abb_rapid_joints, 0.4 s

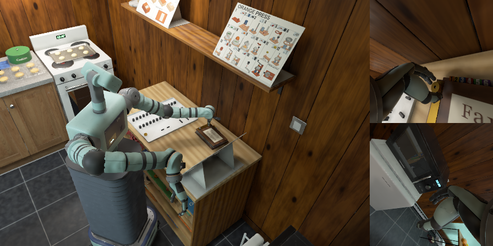R joints 123 61 -117 95 113 -98 111, 533 -297 398, -16 -25 -95, 82 -57 1, 55, tips 13 6 105, 18 73 105, 4 74 106. L joints 30 38 16 49 20 -99 111, 437 644 65, 0 0 -100, 23 -97 0, 30, tips 13 -18 105, 20 -61 105, 5 -61 105. Torso joints 339. Base. Camera 742 -889 1391, -23 72 -65, 94 33 3
T_ROB_R: MoveAbsJ [122.8,61.0,-117.3,95.0,112.8,-97.8,111.4], vmax, fine, tool0;
T_ROB_R: g_MoveTo 54.7;
T_ROB_R: Set_thumb [12.9,6.0,104.5];
T_ROB_R: Set_index [17.6,73.1,105.5];
T_ROB_R: Set_middle [3.8,73.5,105.6];
T_ROB_L: MoveAbsJ [30.4,37.5,15.6,49.5,19.6,-99.3,111.1], vmax, fine, tool0;
T_ROB_L: g_MoveTo 29.8;
T_ROB_L: Set_thumb [12.7,-18.2,104.6];
T_ROB_L: Set_index [20.1,-60.7,105.1];
T_ROB_L: Set_middle [5.4,-60.7,104.9];
Set_torso [339.2];
Set_base [0.0,0.0,0.0];

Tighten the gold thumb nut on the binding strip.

T_ROB_R: MoveAbsJ [122.8,60.9,-117.3,94.8,112.8,-97.8,111.3], vmax, fine, tool0;
T_ROB_R: g_MoveTo 54.9;
T_ROB_R: Set_thumb [12.9,5.8,104.5];
T_ROB_R: Set_index [17.6,73.3,105.5];
T_ROB_R: Set_middle [3.8,73.7,105.7];
T_ROB_L: MoveAbsJ [30.4,37.5,15.3,48.8,19.3,-98.3,111.2], vmax, fine, tool0;
T_ROB_L: g_MoveTo 17.3;
T_ROB_L: Set_thumb [12.8,-26.0,104.6];
T_ROB_L: Set_index [20.1,-54.4,105.1];
T_ROB_L: Set_middle [5.4,-54.4,104.9];
